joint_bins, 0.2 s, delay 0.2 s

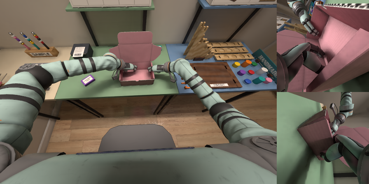R joints 33 35 -25 92 91 -59 -53, 549 -120 26, 45 20 -87, 8 96 26, 2, tips 7 37 100, 17 51 104, 4 53 106. L joints 71 41 -79 85 76 -33 -14, 569 33 17, 37 1 -93, -17 98 -6, 45, tips 12 -10 104, 17 -67 106, 3 -68 105. Torso joints 240. Base. Camera 136 -4 544, 44 -2 -90, -4 -100 1

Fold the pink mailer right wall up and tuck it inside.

129 128 128 126 129 128 127 2 128 129 127 128 127 127 128 127 128 128 127 128 126 130 128 126 137 128 128 128 128 128 128 128 128 128 128 128 128 128
